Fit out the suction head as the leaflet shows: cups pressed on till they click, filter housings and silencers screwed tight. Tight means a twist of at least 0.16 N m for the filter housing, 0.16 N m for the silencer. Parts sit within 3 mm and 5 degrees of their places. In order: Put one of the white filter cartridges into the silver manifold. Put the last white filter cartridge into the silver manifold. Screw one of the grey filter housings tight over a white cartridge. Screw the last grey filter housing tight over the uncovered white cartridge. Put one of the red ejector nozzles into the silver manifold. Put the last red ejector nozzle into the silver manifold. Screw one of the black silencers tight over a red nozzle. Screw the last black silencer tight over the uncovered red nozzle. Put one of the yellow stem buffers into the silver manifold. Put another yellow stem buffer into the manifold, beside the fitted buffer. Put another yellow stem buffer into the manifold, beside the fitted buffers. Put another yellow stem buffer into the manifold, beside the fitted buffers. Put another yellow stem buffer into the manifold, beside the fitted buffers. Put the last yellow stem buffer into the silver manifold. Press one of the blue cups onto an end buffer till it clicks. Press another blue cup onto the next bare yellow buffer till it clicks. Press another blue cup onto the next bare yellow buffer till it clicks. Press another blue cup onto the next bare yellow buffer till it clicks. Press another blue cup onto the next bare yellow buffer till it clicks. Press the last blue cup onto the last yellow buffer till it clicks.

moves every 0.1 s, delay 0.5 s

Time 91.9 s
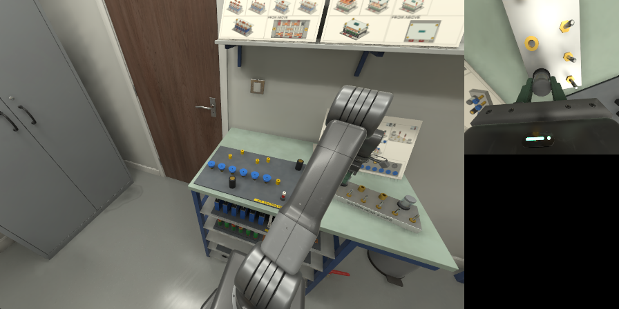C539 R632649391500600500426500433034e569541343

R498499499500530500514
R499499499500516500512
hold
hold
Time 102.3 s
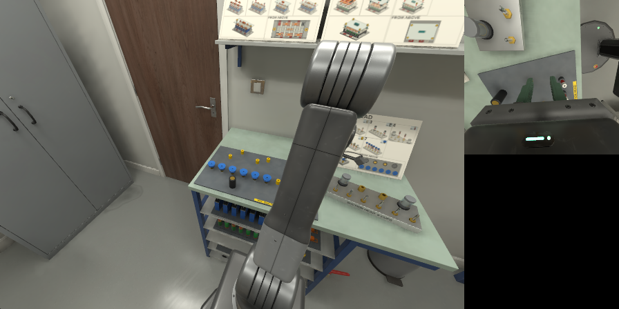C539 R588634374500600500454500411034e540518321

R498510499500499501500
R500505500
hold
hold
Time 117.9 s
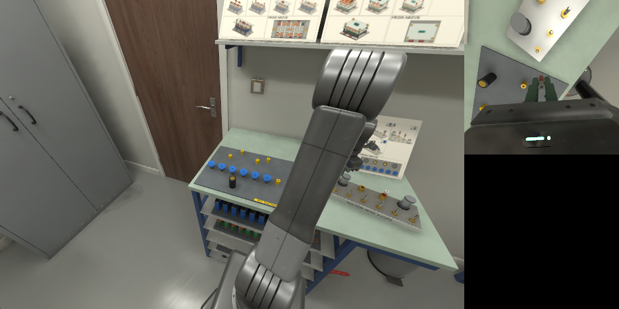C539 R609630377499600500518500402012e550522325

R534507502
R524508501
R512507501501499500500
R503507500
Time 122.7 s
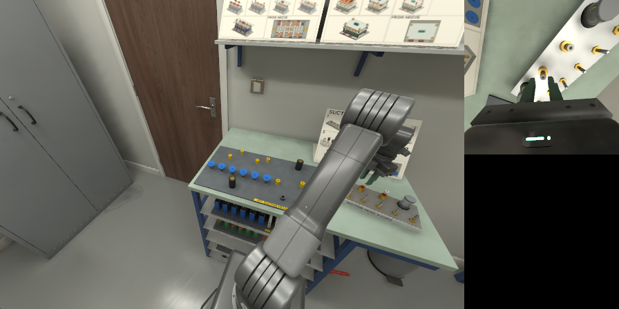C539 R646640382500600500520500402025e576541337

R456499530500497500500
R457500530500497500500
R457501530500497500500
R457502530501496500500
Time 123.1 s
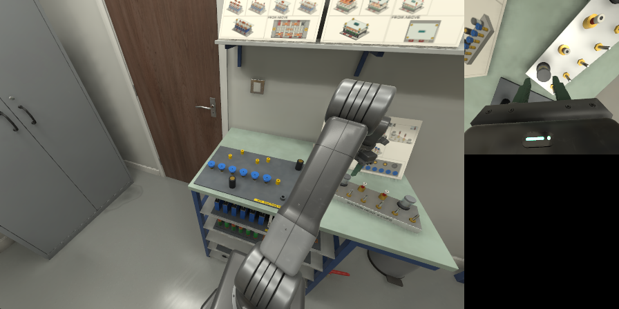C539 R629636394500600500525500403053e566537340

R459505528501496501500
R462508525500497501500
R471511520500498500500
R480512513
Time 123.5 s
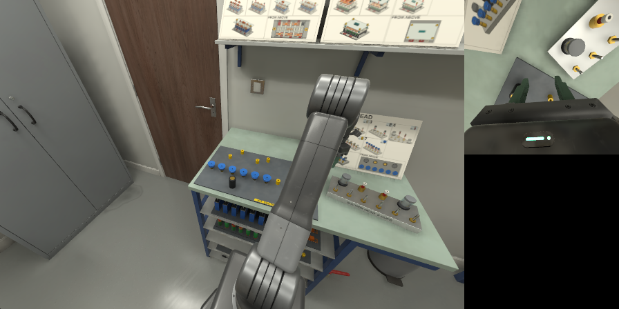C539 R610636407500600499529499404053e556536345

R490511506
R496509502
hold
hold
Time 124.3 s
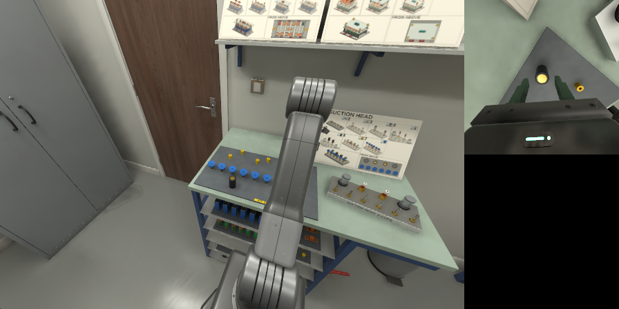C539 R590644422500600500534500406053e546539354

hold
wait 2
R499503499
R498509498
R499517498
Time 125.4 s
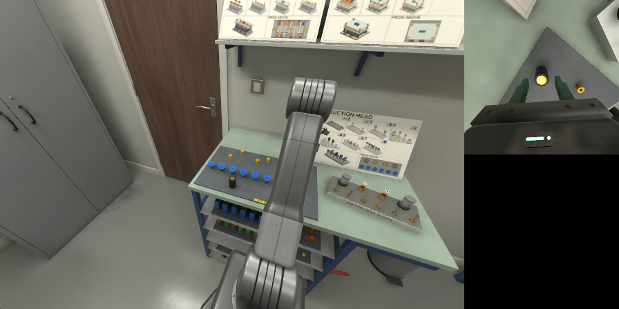C539 R590646422500600500534500406053e547540355

hold
R500499499500499500470
hold
R499500499
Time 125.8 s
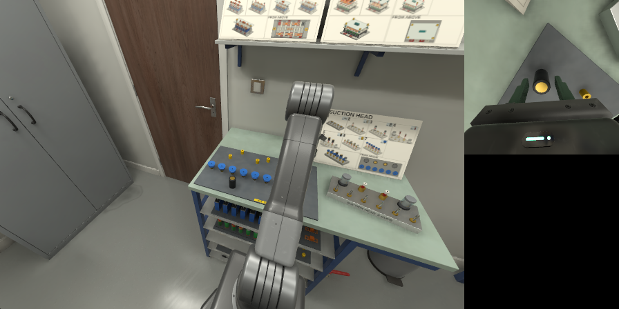C539 R589653422500600500534500406053e547543357

hold
hold
hold
hold
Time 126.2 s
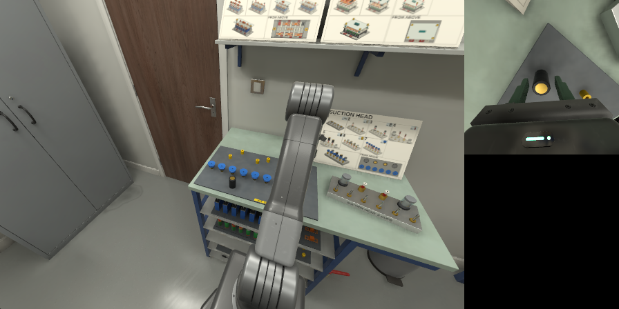C539 R590653422500600500535500406053e548543357

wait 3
R500492499
R502483498500499500500
R507469495500495500500
R513460490500491500500
R523460482500489500500
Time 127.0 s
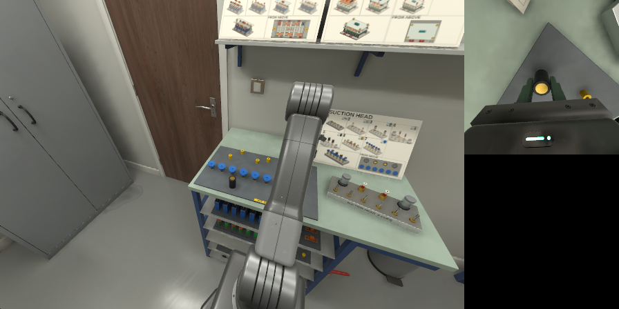C539 R589654422500600500535500406033e548543357

R532465476500488500500
R538473472500488500500
R541481470500488500500
R543488468500488500500
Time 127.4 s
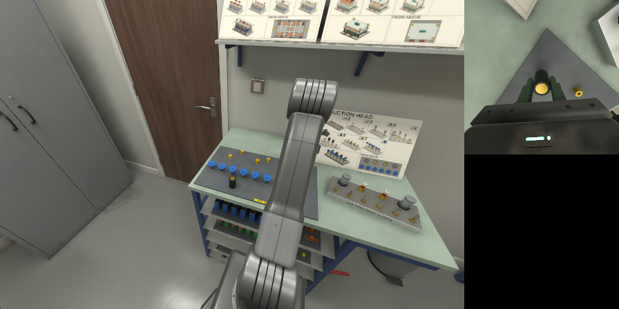C539 R592644421500600500540500408033e547540354

R544493467499488500500
R545496467499488500500
R544498468500488499500
R544499468500488499500
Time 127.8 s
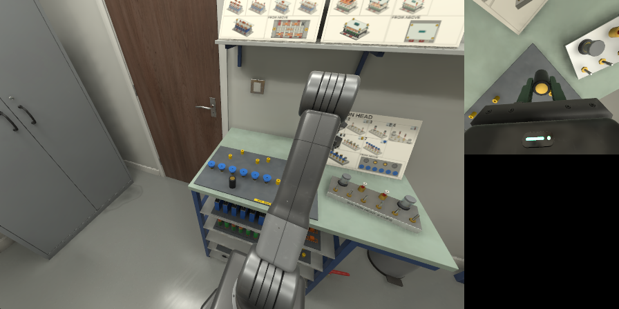C539 R606631410500600500556500417033e552534346

R544500467500488500500
R544501468500488500500
R544502468500488499500
R542502469500488499500
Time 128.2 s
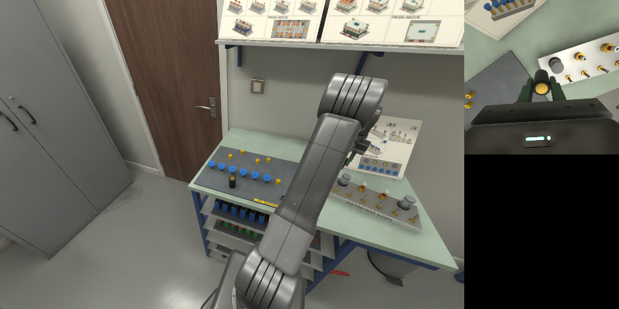C539 R626628396499600500570500429033e561534340

R539504470500489499500
R532506476500491499500
R523508482500493500500
R512508490
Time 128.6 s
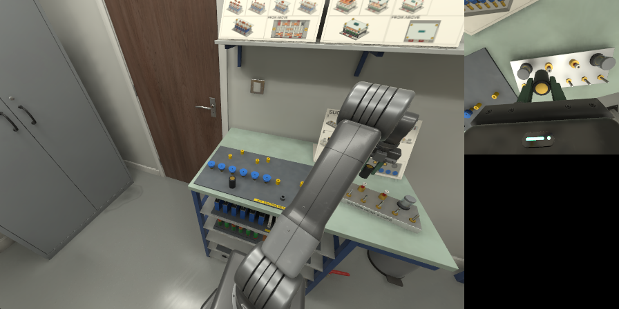C539 R645629383499600500582501443033e571537336

R504508496
hold
hold
R498499499
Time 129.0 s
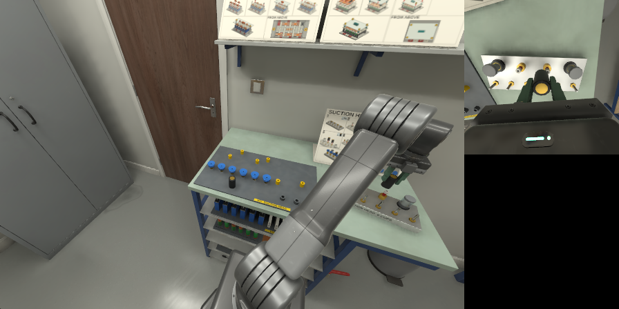C539 R660631372500600500589500455033e582543332

hold
R499500500
R499503500
R498508500
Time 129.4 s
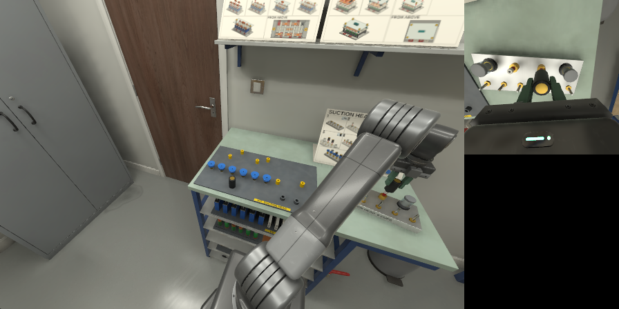C539 R664634369500600500591500458033e585545332

R498513500
R498516500
R499513500
R499507500
R498503499
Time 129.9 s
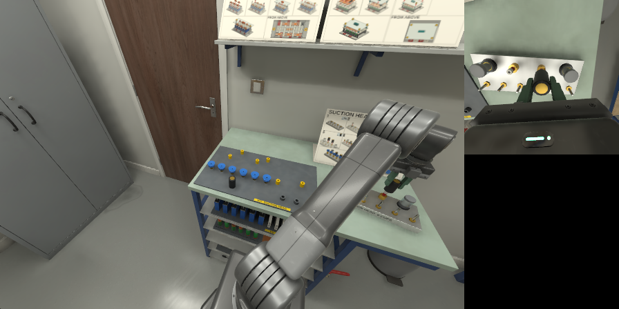C539 R664635370500600500591500458033e585545332

hold
hold
hold
hold
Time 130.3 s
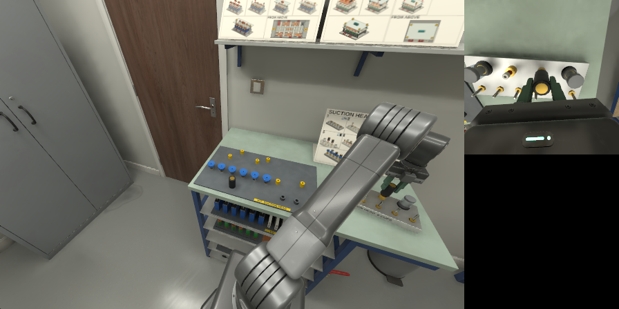C539 R664642370500600500591500458033e586547333

hold
hold
R498499500
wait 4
R500500500
R500501500
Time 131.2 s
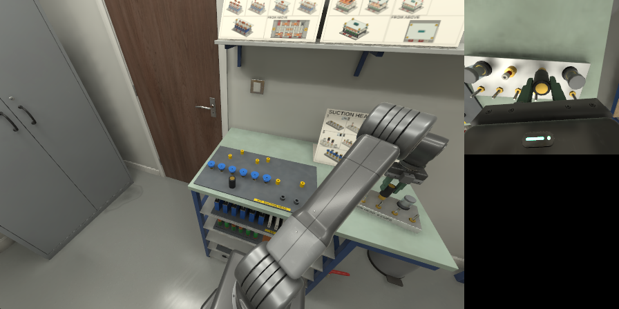C539 R664642370500600500591500458033e586548333

R499502499
R498502499
R498502499
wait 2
R499502500500491500500
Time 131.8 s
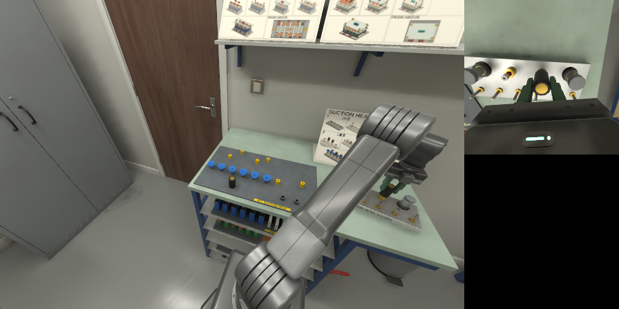C539 R664643370500600500591500458033e586548333

R499501500500483500500
R498500500500481500500
R498498500500481500500
R498498500500481500500
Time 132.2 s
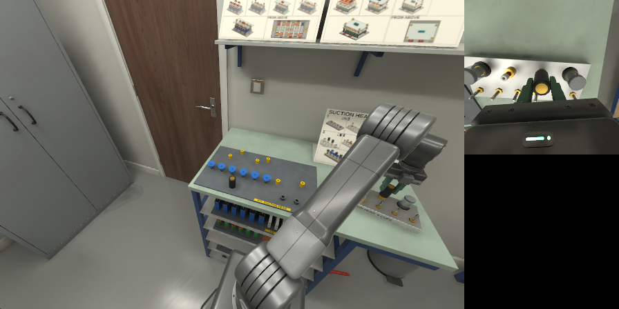C539 R664643370500600500591500458033e587548334

R498499499500481500500
R498499499500481500500
R498499499500484500500
R498499499500497500500
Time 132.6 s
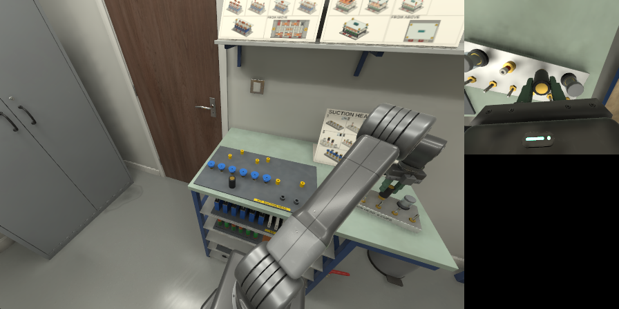C539 R664644370500600500598500480033e586548334

R499499499500511500500
R499499499500518501500
R499499499500520501500
R499499500500520500500
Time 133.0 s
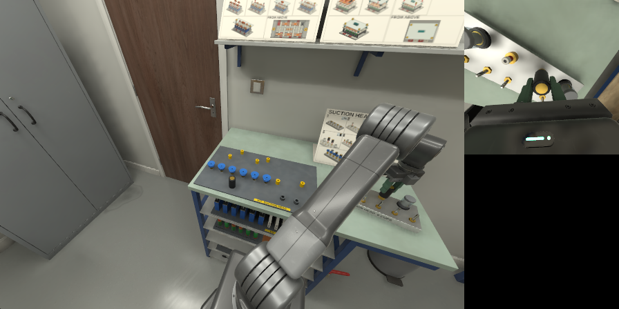C539 R664644370500600500600500509033e586548334

R499498501500519499500
R499498500500519500500
R498499499500518500500
R498499499501511500500
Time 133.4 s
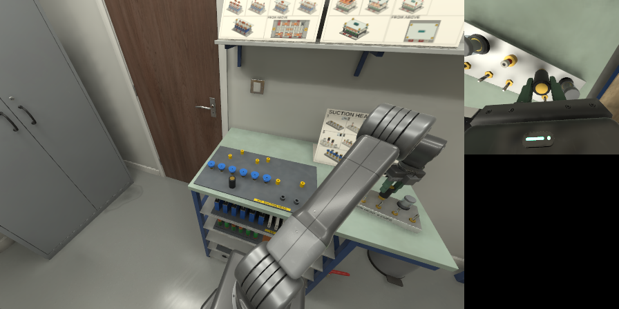C539 R664644370500600500600500493033e587548334

hold
R498499499500500500500
hold
hold
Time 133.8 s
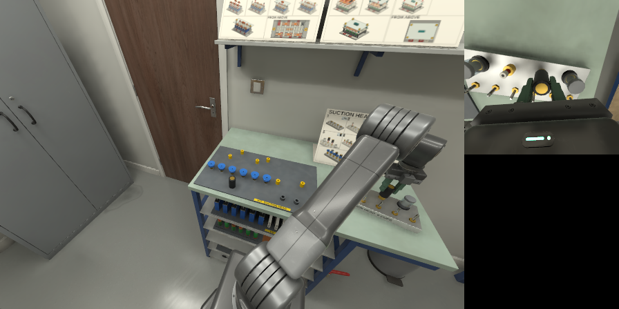C539 R664644370500600500593500464033e587548334

R499503500
R499506500
R499507500
R498505499500502500500
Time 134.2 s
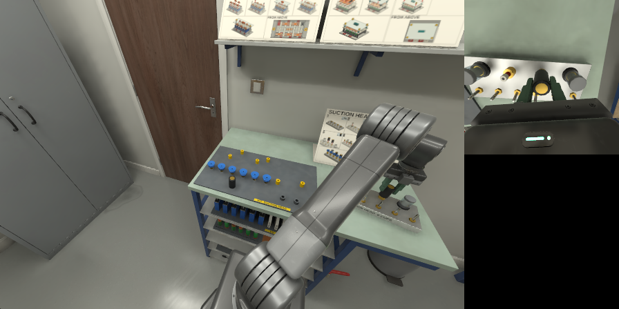C539 R664644370500600500591500458033e586548334

R498502500500514500500
R498501500500527500500
R498501500501541500500
R498501500501551500500
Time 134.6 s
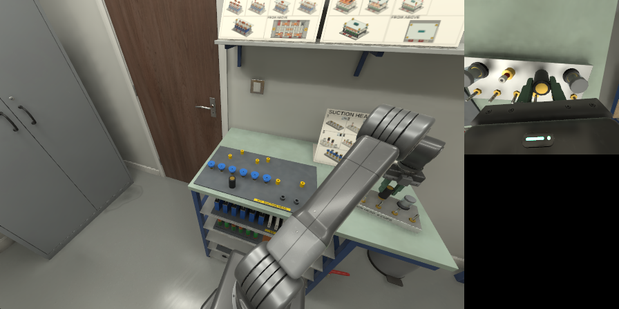C539 R664646370500600500591500459033e587549334

R498501500500555500500
R498500500500555500500
R498500500500555500500
R498500500500556500500
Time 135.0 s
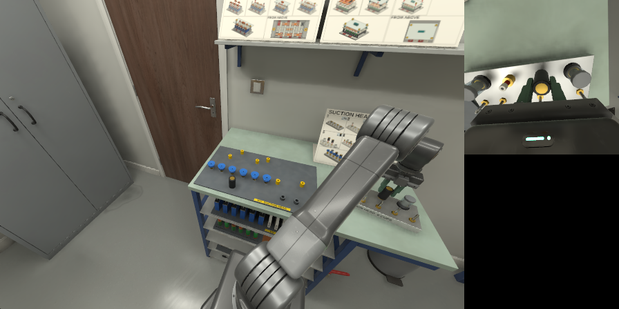C539 R664647370500600500576500435033e587549334

R498500500500556500500
R498500500500556500500
R498500500500556500500
R498500500500556500500
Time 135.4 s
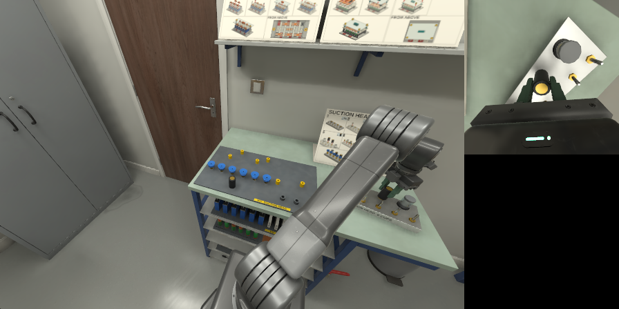C539 R664647370500600500515500401033e587549334

R498500500500555500500
R498500500500555500500
R498500500500556500500
R498500500500554500500
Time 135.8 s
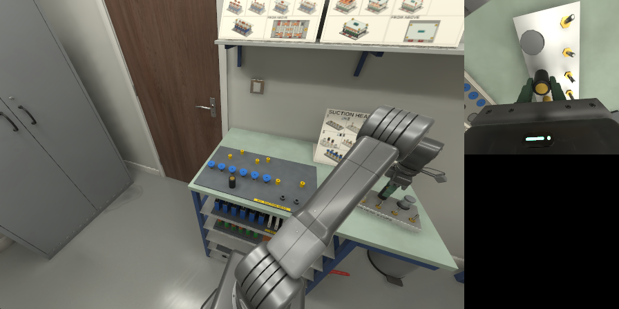C539 R664647370500600500429500430033e587549334

R498500500500546500500
R498500500500536500515
R498500500500520500511
R498500500500507500500
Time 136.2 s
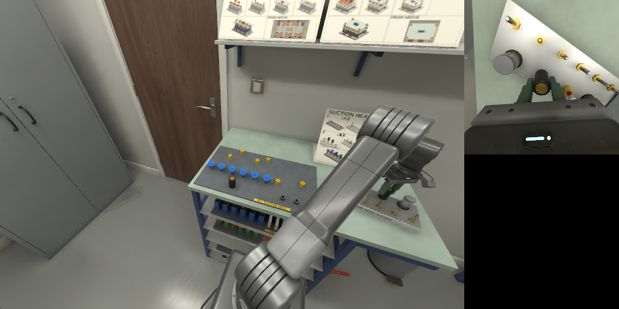C539 R664647370500600500400500505033e587549334

hold
hold
hold
hold
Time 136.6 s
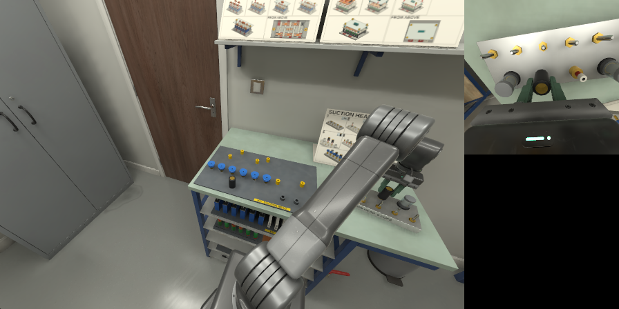C539 R664647370500600500422500562033e587549334

hold
R499498500500489500500
R499498500500476500500
R499499499500463500500
R499499499500452500500
R498499499500447500500
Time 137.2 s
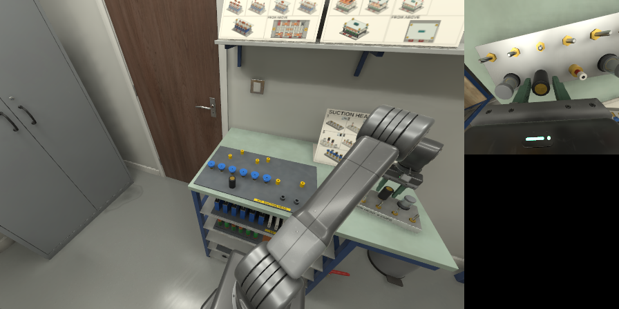C539 R664647370500600500423500564044e587549334

R498499500500445500500
R499499500500445500500
R499499499500446500500
R498499499500446500500
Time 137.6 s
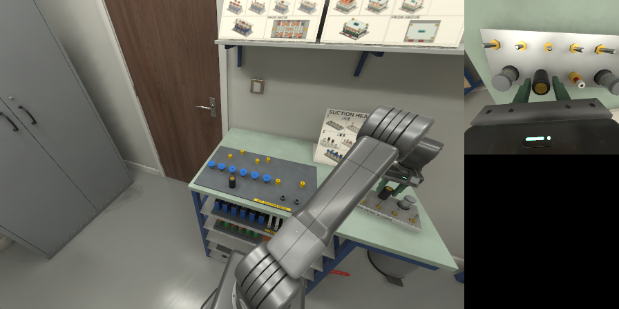C539 R664647370500600500407500536044e587549334

R498499499501445500500
R499499500501445500500
R499499499500446500500
R499499499500446500500
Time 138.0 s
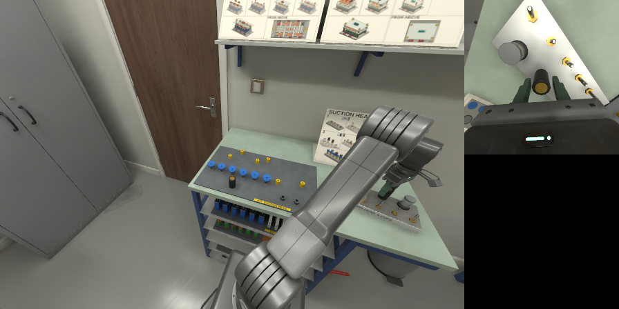C539 R664647370500600500410500456044e587550334

R499499499500445500500
R499499499500445499500
R499499500500446499500
R499498500500446500500
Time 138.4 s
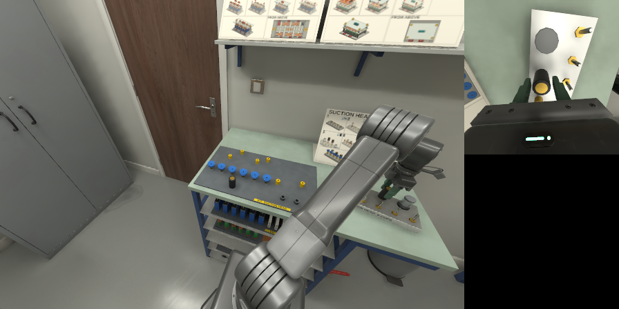C539 R664647370500600500471500404044e587549334

R499499499500445500500
R499499499500445500500
R498499499500446500500
R499499500500446500500
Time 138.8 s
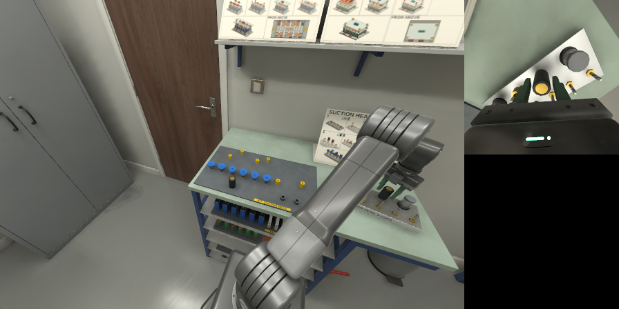C539 R664647370500600500551500414044e587549334

R499499500500445500500
R499499500500445499500
R499499499500446499500
R499498499500446500500
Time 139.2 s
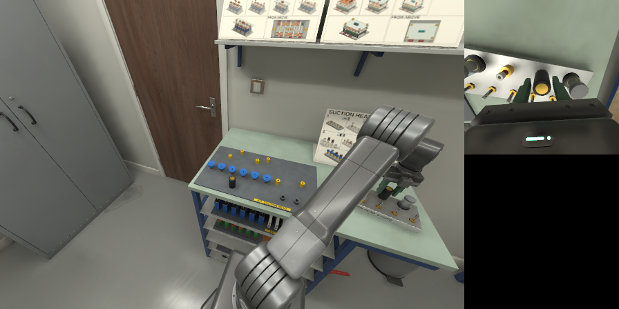C539 R664647370500600500598500480044e587549334

R499499500500445500500
R499499500500445500500
R498499499500448500500
R498499499500458500500
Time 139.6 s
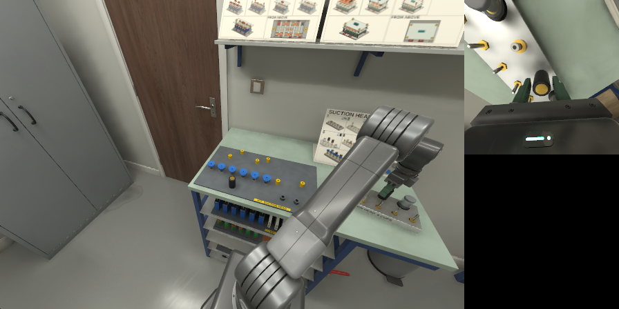C539 R664647370500600500581500558044e587549334

R499499500501470500500
R499499500501484500500
hold
hold
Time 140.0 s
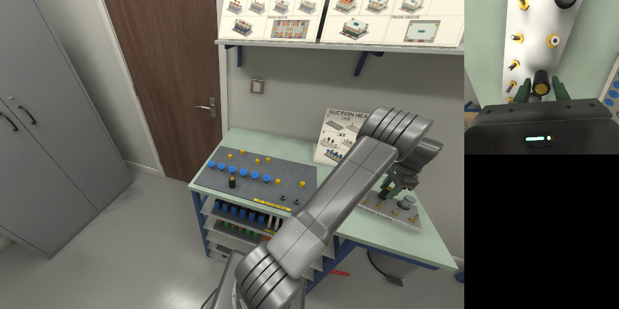C539 R664647370500600500522500597044e587550334

R499499499500501500479
hold
hold
hold
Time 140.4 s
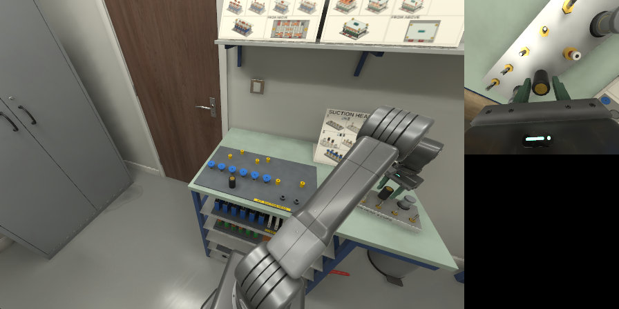C539 R664647370500600500466500594044e587549334

hold
hold
hold
hold
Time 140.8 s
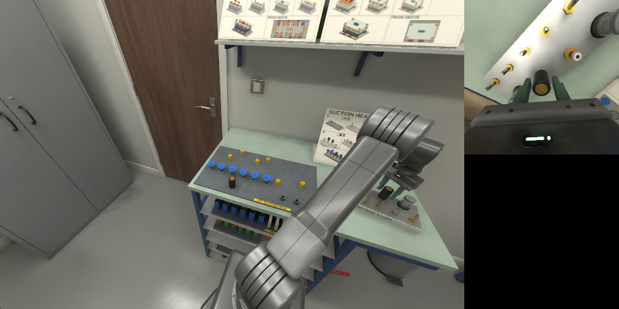C539 R664647370500600500466500594044e588550334

R499498500500510500500
R499499500500523500500
R499499500500537499500
R499499500500549500500
R499499500500554500500
